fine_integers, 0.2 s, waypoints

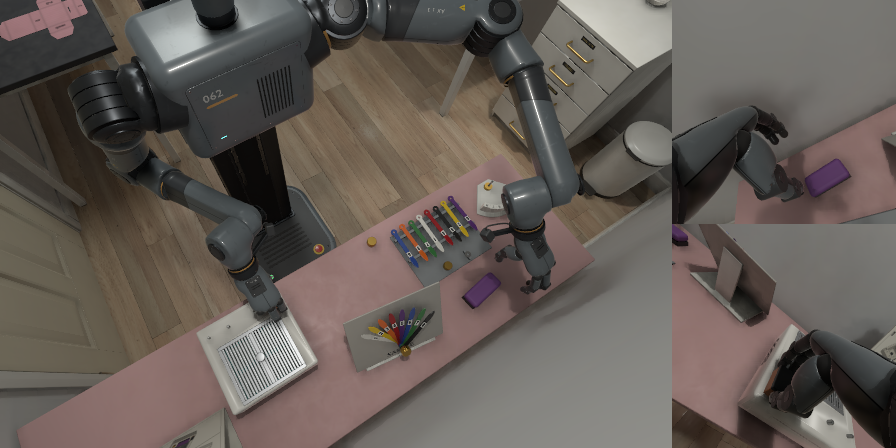R 390 -154 115, 0 0 -100, 100 -1 0, 34, tips 17 21 123, 26 72 125, 6 72 125, -14 43 56. L 650 345 203, 0 0 -100, -99 -13 0, 67, tips 16 -5 123, 27 -89 124, 6 -89 125, -13 -41 67. Base. Camera 612 -144 1043, -31 23 -92, 54 84 3
38966,-15384,11459,22270,22132,-8,3418,1660,2142,12318,2582,7211,12477,560,7209,12455,-1358,4301,5609,64986,34509,20343,23603,-20727,-27,6699,1642,-524,12301,2740,-8873,12440,560,-8873,12461,-1313,-4053,6665,0,0,0

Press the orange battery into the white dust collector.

39035,-15449,10900,22299,22147,-51,1882,2110,5491,11168,2482,5511,11977,560,5608,11855,-1348,4306,5601,65047,34495,20316,23600,-20725,-41,6713,1652,-513,12300,2719,-8893,12438,560,-8890,12463,-1331,-4045,6607,2,-3,3
